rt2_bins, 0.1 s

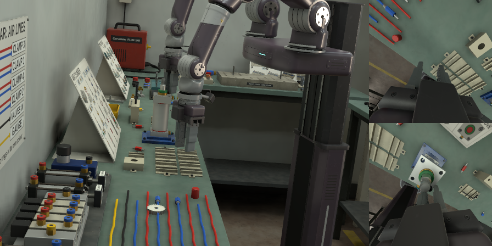R 406 -139 184, 0 0 -100, 53 -85 -1, 18. L 473 338 111, 0 0 -100, 34 -94 0, 39. Base. Camera 930 1868 543, -27 -93 -22, -96 26 9

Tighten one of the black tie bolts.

0 129 127 128 127 127 163 207 128 128 128 128 128 128 150 128 128 128
